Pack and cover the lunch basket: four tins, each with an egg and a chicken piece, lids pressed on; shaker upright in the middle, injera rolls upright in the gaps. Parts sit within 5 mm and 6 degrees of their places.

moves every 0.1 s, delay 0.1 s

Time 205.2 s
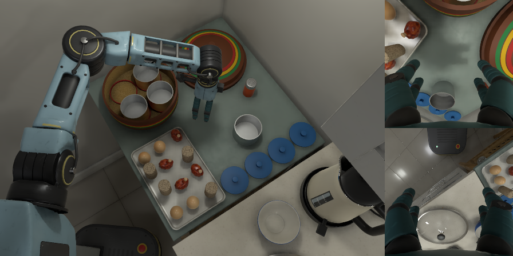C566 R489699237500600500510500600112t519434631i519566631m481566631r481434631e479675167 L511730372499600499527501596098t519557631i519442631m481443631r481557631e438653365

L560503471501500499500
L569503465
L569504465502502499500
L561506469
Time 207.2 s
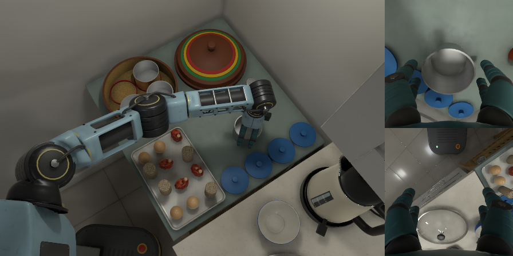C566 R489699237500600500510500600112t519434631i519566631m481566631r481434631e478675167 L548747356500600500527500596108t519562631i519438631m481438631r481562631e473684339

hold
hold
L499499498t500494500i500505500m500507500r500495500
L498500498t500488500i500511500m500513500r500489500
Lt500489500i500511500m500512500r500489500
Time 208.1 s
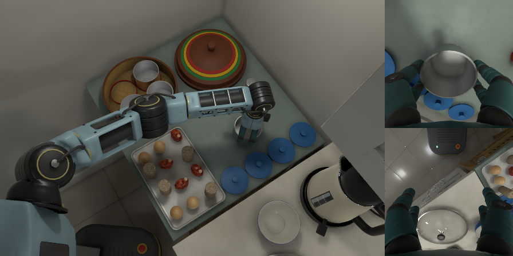C566 R489699237500600500510500600112t519434631i519566631m481566631r481434631e479675167 L547748356500600500527500596081t519549631i519452632m481451631r481548631e472685339

Lt500493500i500507500m500511500r500493500
Lt500487500i500517500m500520500r500483500
Lt500485500i500522499m500523499r500477499
L498492499
L498481499m500522499
L493465501r500479499
L483450505
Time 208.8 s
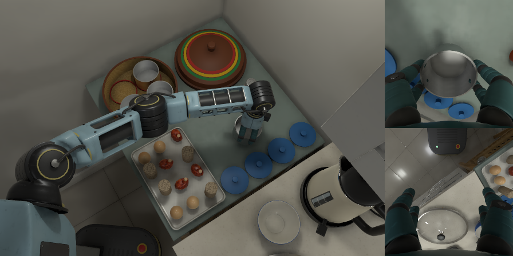C566 R489699237500600500510500600112t519434631i519566631m481566631r481434631e479675167 L547747356500600500527500596078t519547631i519453631m481453631r481546631e472684340

L465448512
L444458520e447492543
L430473525e435485546
L427486526499499501500e431467544
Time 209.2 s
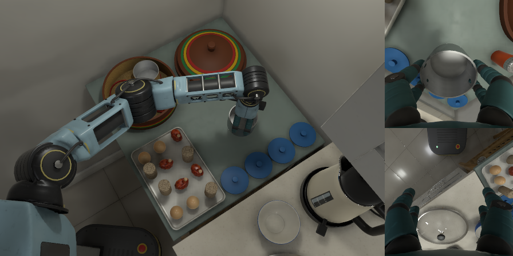C566 R489699236500600500510500600112t519434631i519566631m481566631r481434631e479675167 L541733359501600501527499596077t519547631i519453631m481453631r481546631e461682351

L430492525499500501500e437429539
Re500500500 L437495519e455393525
L440496516e472386507
L439496518499499502500e478404493
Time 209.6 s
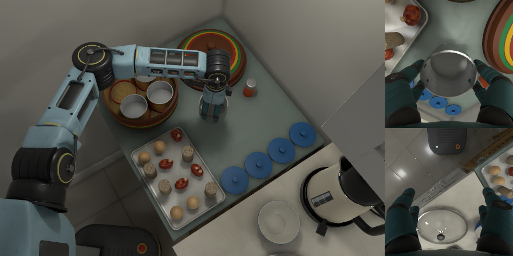C566 R489699237500600500510500600112t519434631i519566631m481566631r481434631e478675167 L516729369501600501527499596078t520547631i519453631m481453631r481546631e439662365

L430497525e475423485
L422497530e470441484
L416497533500498500500e465454483
L415497533500498500500e462467485
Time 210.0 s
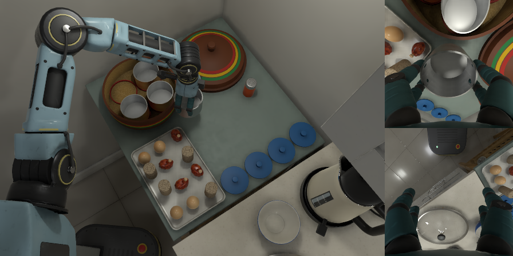C566 R489699236500600500510500600112t519434631i519566631m481566631r481434631e478675167 L495728376500600500527500596077t520547631i519453631m481453631r481546631e431632362

L415498531e462477486
L416498530500499501500e462484487
L417498530e463490488
L419498529500499501500e464495489
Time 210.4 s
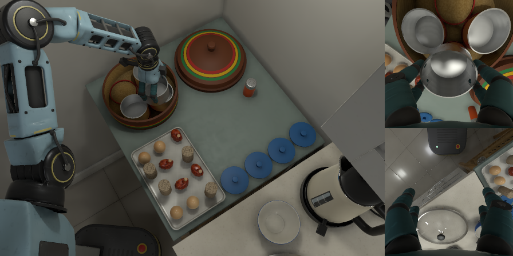C566 R489699237500600500510500600112t519434631i519566631m481566631r481434631e478675167 L467728387501600500526500597077t520547631i519453631m481453631r481546631e417622357

L428499525e469499491
L442499520e476502493
L464499512e486502496
L482499505
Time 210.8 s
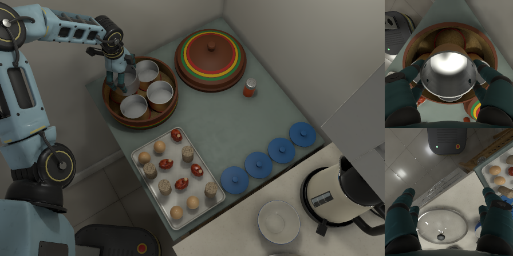C566 R489699237500600500510500600112t519434631i519566631m481566631r481434631e478675167 L443728396501600500525500597077t520547631i519453631m481453631r481546631e406621353

hold
hold
hold
hold
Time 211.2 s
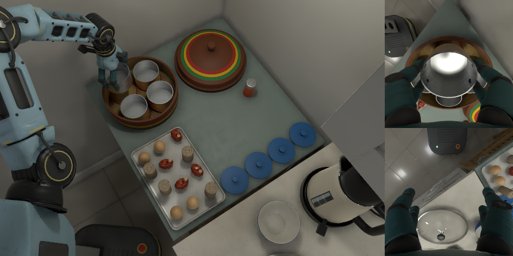C566 R489699237500600500510500600112t519434631i519566631m481566631r481434631e478675167 L439728398500600500525500597077t520547631i519453631m481453631r481546631e404621353

hold
hold
L500499500
hold
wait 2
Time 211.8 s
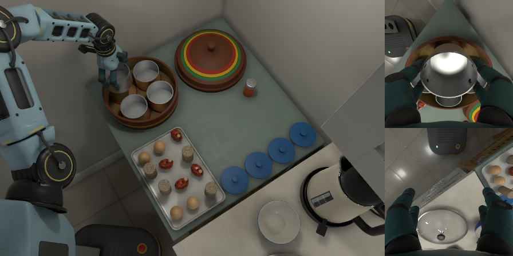C566 R489699237500600500510500600112t519434631i519566631m481566631r481434631e478675167 L439728398500600500525500597077t520547631i519453631m481453631r481546631e404621353

L499501499t498487500i501521499m501522499r501479499
L499512499i501521499m501522499r501479499
L499526499i501521499m501522499r501479499
L499537499i501521499m501522499r501479499
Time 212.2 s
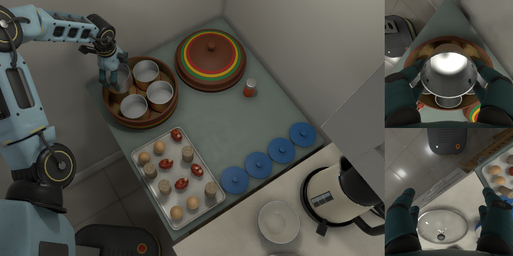C566 R489699236500600500510500600112t519434631i519566631m481566631r481434631e478675167 L439730398500600500525500597077t519547631i519453631m481453631r481546631e405621353

L499540499i501521499m501522499r501480499
L499533499i501521499m501522499r501480499
L499523498i501521499m501522499r501479499
L499515498i501521499m501522499r501479499
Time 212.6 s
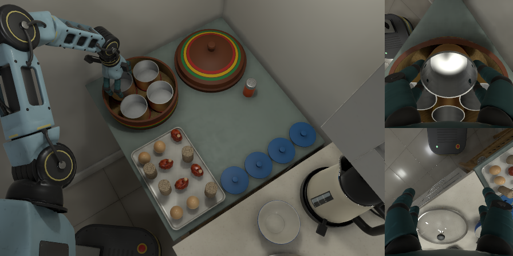C566 R489699237500600500510500600112t519434631i519566631m481566631r481434631e478675167 L439743398500600499525501597077t519547631i519453631m481453631r481546631e409628358

L499510498i501521499m501522499r501480499
L499506499i501521499m501522499r501480499
Li501521499m501522499r501479499
Li501521499m501522499r501479499
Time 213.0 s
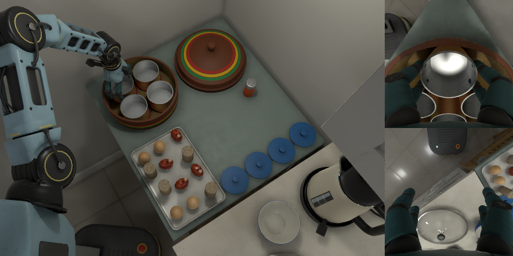C566 R489699236500600500510500600112t519434631i519566631m481566631r481434631e478675167 L439747398500600500525500597077t519547631i519453631m481453631r481546631e410631360

Li501521499m501522499r501479499
Li501521499m501522499r501480499
Li501521499m501522499r501480499
Lt500493500i501510500m501511500r501490500
Lt500499500i500499500m500499500r500499500
L499498499t500502500i500498500m500498500r500502500
Lt500504500i500496500m500496500r500504500
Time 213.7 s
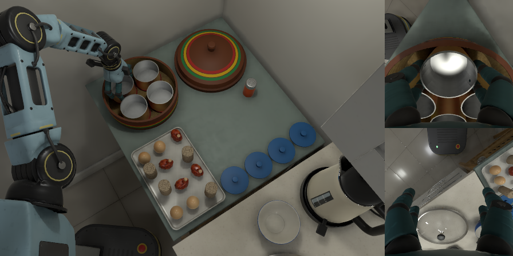C566 R489699237500600500510500600112t519434631i519566631m481566631r481434631e478675167 L439747398500600500525500597079t519547631i519452631m481452631r481547631e411631360

L499496499t500510500i500491500m500492500r500510500
L499493499t499509500i500491500m500491500r500510500
L499486499t499505500i500495500m500495500r500506500
L499476499
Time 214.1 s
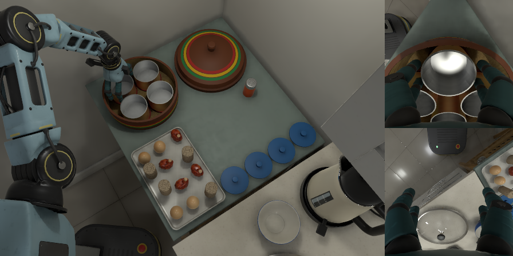C566 R489699237500600500510500600112t519434631i519566631m481566631r481434631e478675167 L439745398500600500525500597097t519557631i519443631m481443631r481556632e410630360

L499469499e489484489
L499465499e487483487
L499470499e489487489
L499481499
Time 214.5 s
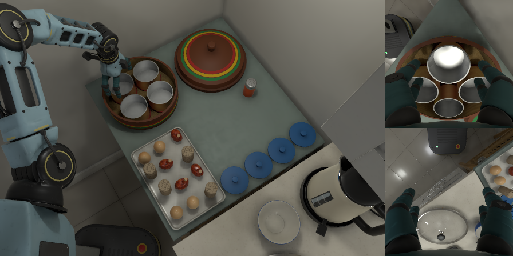C566 R489699236500600500510500600112t519434631i519566631m481566631r481434631e478675167 L439735398500600500525500597098t518557631i519443631m481443631r481557632e407625356

hold
hold
hold
hold
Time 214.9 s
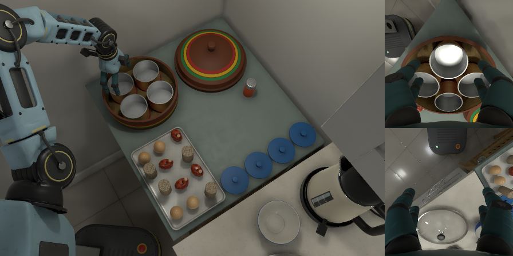C566 R489699237500600500510500600112t519434631i519566631m481566631r481434631e479675167 L439732398500600500525500597098t518557631i519443631m481443631r481557632e406623354

L508499490501517500500t500494500i500505500m500506500r500495500
L518499482502534499500t500488500i500511500m500512500r500489500
L525500477503549498500t500488500i500511500m500512500
L526501476503555498500t500488500i500511500m500511500r500490500
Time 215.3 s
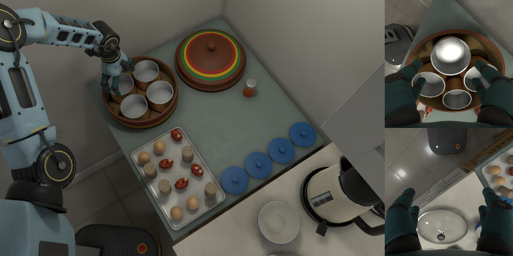C566 R489699237500600500510500600112t519434631i519566631m481566631r481434631e479675167 L442732395500600501546499589083t518549631i519450631m481450631r481551632e406623354

L524501477503557497500t500488500i500511500m500511500r500490500e492507501
L523501479502558497500t500488500i500511500m500512500r500490500e490509502
L521500480501558496500t500488500i500511500m500512500r500489500e489513503
L520500481501559496500t500488500i500512500m500512500r500489500e490514504
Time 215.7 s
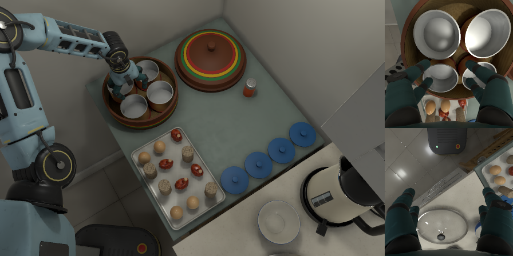C566 R489699237500600500510500600112t519434631i519566631m481566631r481434631e479675167 L451733387505600502591495541056t518534631i519462631m481463631r481539632e404624354

L520501482500559496500t500488500i500512500m500512500r500489500e491516505
L519501483500558496500t500495500i500512500m500512500r500488500e494517506
L519501483499558496500t500494500i500506500m500506500r500488500e497518507
L518500483499558497500i500506500m500506500r500494500e500519508
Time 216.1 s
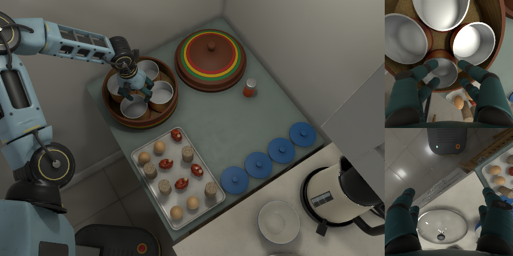C566 R489699237500600500510500600112t519434631i519566631m481566631r481434631e478675167 L458734381509600498596491474031t518523631i519476632m481477631r481526632e401629356

L519500483498559497500t500498499i500503499m500503499r500497499
L519500483497559497500t500495499i500509498m500509498r500493498
L519501483497559497500t501500500i500502500m500501500r500497500
L519501483496558498500t500501500r500499500
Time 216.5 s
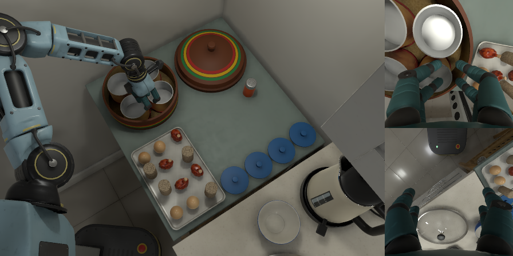C566 R489699237500600500510500600112t519434631i519566631m481566631r481434631e478675167 L465734376507599489558487419019t518517631i519482631m481483630r481519631e401635358

L519501483497558499500
L519500483496558499500
L520500483496559500500e523519511
L521500482496559501500e527521511
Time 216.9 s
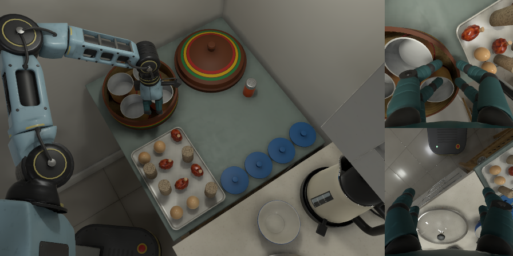C566 R489699237500600500510500600112t519434631i519566631m481566631r481434631e478675167 L471734370499598483494483402022t518519631i519481631m481481631r481519631e407640362

L522501481497559501500
L523501479497558502500
L524501478497558502500
L526501476498558502500
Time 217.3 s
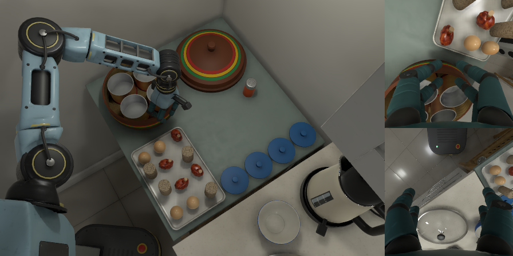C566 R489699237500600500510500600112t519434631i519566631m481566631r481434631e478675167 L479735364485598484433478429022t518520631i519481631m481481631r481519631e417646365

L527501475498555503500
L526501475499550503500
L519500482500534502500
L510500490500518501500
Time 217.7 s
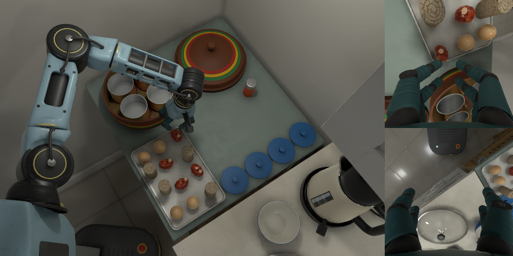C566 R489699237500600500510500600112t519434631i519566631m481566631r481434631e478675167 L488735356475597495405474482022t518520631i519481631m481481631r481519631e429653366

hold
hold
hold
hold
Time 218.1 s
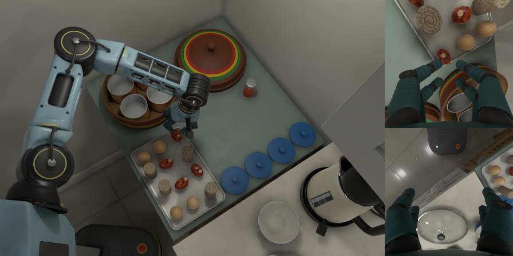C566 R489699237500600500510500600112t519434631i519566631m481566631r481434631e479675167 L489735355474596498404474491022t518520631i519481631m481481631r481519631e432655366

L499516499
L499531499
L497536501
L496529502
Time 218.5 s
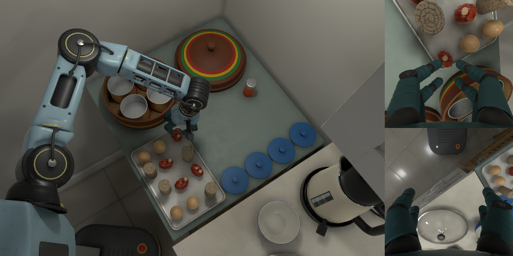C566 R489699236500600500510500600112t519434631i519566631m481566631r481434631e478675167 L489742355473596497404473491022t518520631i519481631m481481631r481519631e434656366

L496517502
hold
hold
hold
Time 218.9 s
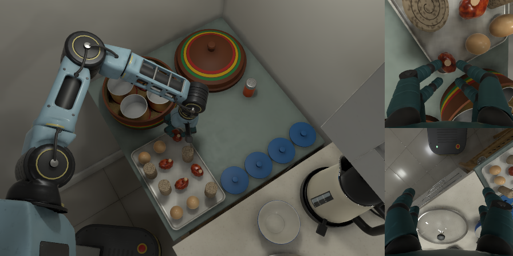C566 R489699237500600500510500600112t519434631i519566631m481566631r481434631e478675167 L488748356473596497404473491022t518520631i519481631m481481631r481519631e436658366

hold
L500500499t500496501i500506500m500505500r500495500
hold
L500500499t500495500i500506500m500505500r500495500
Lt500494500i500506500m500505500r500495500
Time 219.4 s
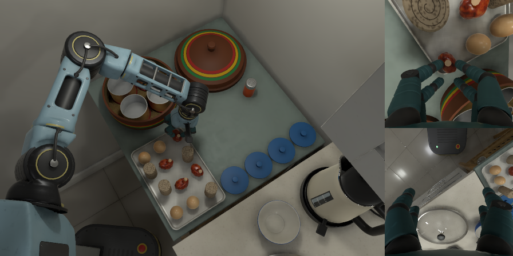C566 R489699237500600500510500600112t519434631i519566631m481566631r481434631e478675167 L489748356474596498404474491016t518517631i519485631m481484631r481516631e436658366

Lt500494500m500505500r500495500
Lt500498499i500504499m500503499r500497499
Lt500496497i500509496m500507497r500494497
Lt500494497i500512495m500509496r500492496
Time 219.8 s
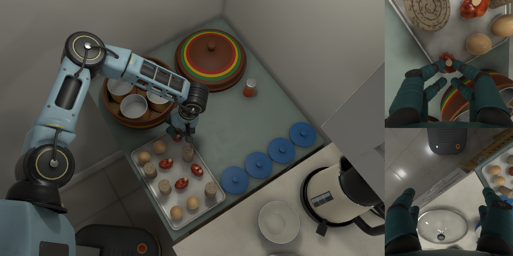C566 R489699237500600500510500600112t519434631i519566631m481566631r481434631e478675167 L489748356474596498404474491008t518512632i519488632m481489631r481511631e436659366

L499493499i500511495
L499482499t500493498r500494498
L497466503500495499500r500495498
L492449511500487500500
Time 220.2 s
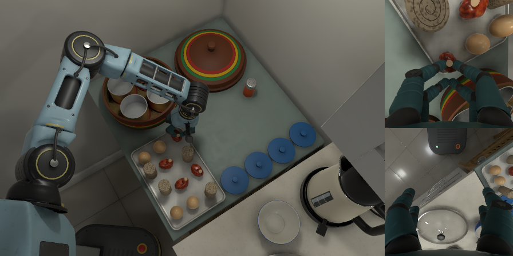C566 R489699237500600500510500600112t519434631i519566631m481566631r481434631e478675167 L489746355474596498404474491007t518512631i519489631m481494629r481507629e435658366

L485445525500475500500e469481502
L475454541500463500500
L468470553500454500500
L465485558499449500500
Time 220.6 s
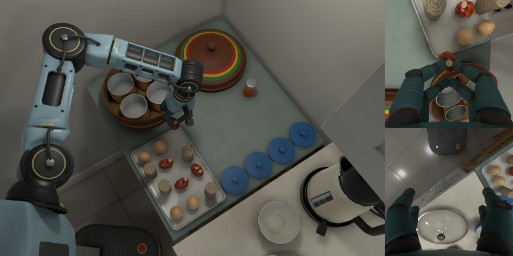C566 R489699236500600500510500600112t519434631i519566631m481566631r481434631e478675167 L485730362476597492409475469006t518512631i519489631m481494629r481507629e426651366

L466493559500448500500
L466497558500448501500
L465499559501448501500
L463500561501448500500
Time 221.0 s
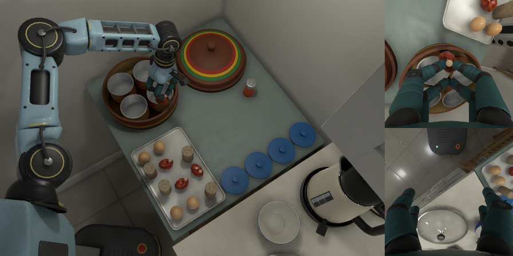C566 R489699237500600500510500600112t519434631i519566631m481566631r481434631e478675167 L475727382485597479442474423006t518512631i519489631m481494629r481507629e416647365

L464503560501454500500
L467506554501462500500
L476507539501475500500
L486505522501486500500
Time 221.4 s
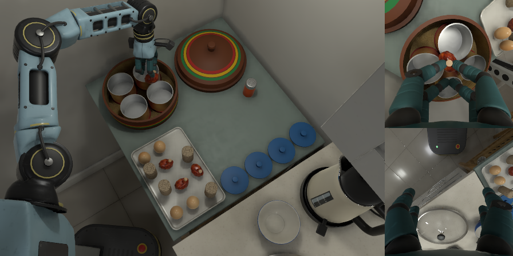C566 R489699237500600500510500600112t519434631i519566631m481566631r481434631e478675167 L465727400496596473487473405006t518512631i519489631m481494629r481507629e415647365

hold
hold
hold
L499499499501501500500
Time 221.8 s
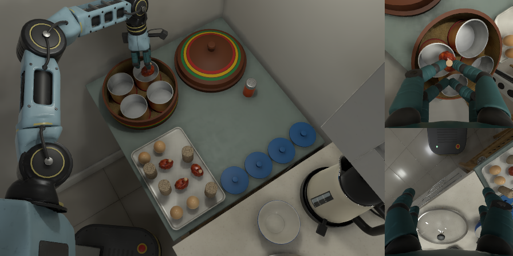C566 R489699237500600500510500600112t519434631i519566631m481566631r481434631e478675167 L460729408501596474504473404006t518512631i519489631m481494629r481507629e416648366

L499502499
L499515499501500500500
L499529498500499500500
L499538499500498500500
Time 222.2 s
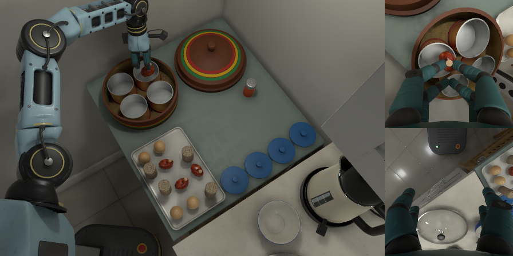C566 R489699237500600500510500600112t519434631i519566631m481566631r481434631e478675167 L460731408501597474503474403006t518512631i519489631m481494629r481507629e416648366

L500539499
L499532499
L499522499
L498511499
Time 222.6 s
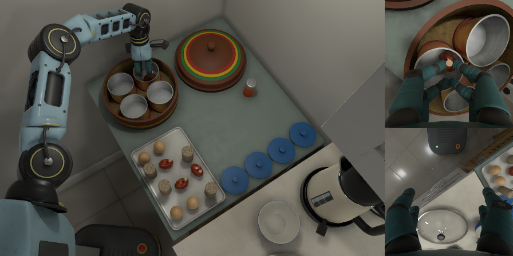C566 R489699237500600500510500600112t519434631i519566631m481566631r481434631e478675167 L460742408501596473505473404006t518512631i519489631m481494629r481507629e422653367

L499504499
hold
hold
hold
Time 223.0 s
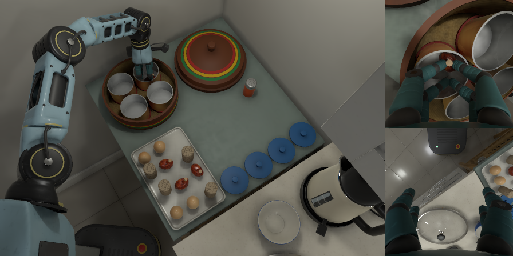C566 R489699236500600500510500600112t519434631i519566631m481566631r481434631e478675167 L460747408501597474505474404006t518512631i519489631m481494629r481507629e424654367

Lt500497499i500505498m500502499r500498499
L499498498t500500501i500501500m500501500r500501500
L498497498t500502500i500498500m500498500r500502500
L499496499t500504500i500496500m500496500r500504500
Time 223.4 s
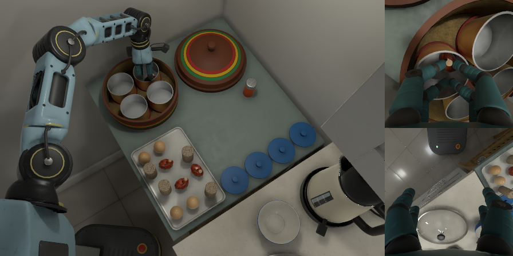C566 R489699237500600500510500600112t519434631i519566631m481566631r481434631e478675167 L460747408501597474505474404008t518513631i519489631m481494629r481507629e423654367

L500495500m500496500
L502492500i500497499m500495500r500503500
L503483501i500498500m500495501r500504501e494501500
L502475501m500495502r500504502e490496498
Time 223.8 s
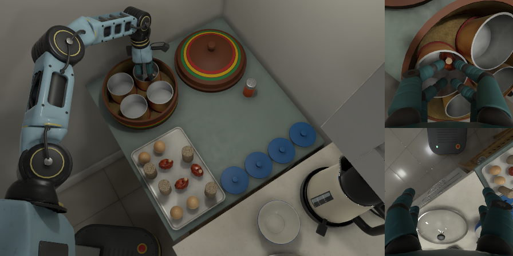C566 R489699237500600500510500600112t519434631i519566631m481566631r481434631e478675167 L461745408501597474505474404015t518516631i519485631m481490629r481511629e423654367

L501469500r500504502
L499468499m500497501
L499476499
Lr500501500
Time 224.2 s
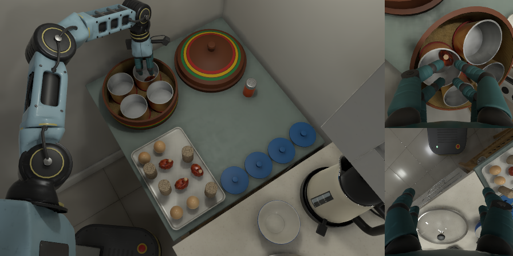C566 R489699237500600500510500600112t519434631i519566631m481566631r481434631e478675167 L462738409501597474505474403016t518517631i519484631m481485631r481515631e419652366

Lr500501500
hold
hold
hold
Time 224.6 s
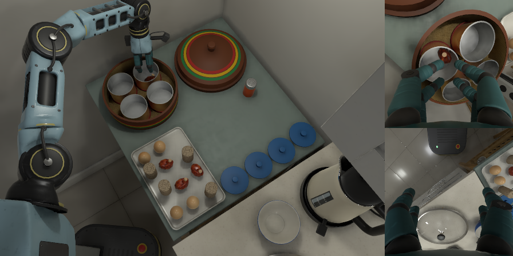C566 R489699237500600500510500600112t519434631i519566631m481566631r481434631e478675167 L462733409501597474505474404016t518517631i519484631m481484631r481516631e418651366

L502498480501500501500t500511500i500488500m500488500r500512500
L505497461502499503500t500515500i500484500m500484500r500516500
L509495439503499505500
L511494426504498508500e479478492
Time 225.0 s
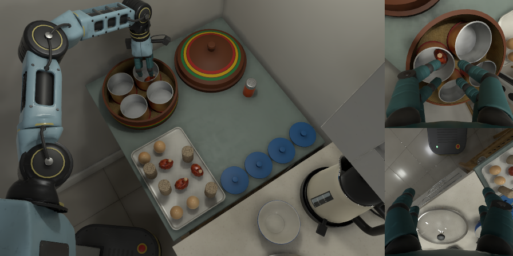C566 R489699237500600500510500600112t519434631i519566631m481566631r481434631e478675167 L462734406500597475505475403028t518522632i519479631m481479631r481521631e415648365

L513493417504498509500e486481493
L513493415504497511500e496486496
L513494414504497512500e505490499
L513495414504496513500e515497503
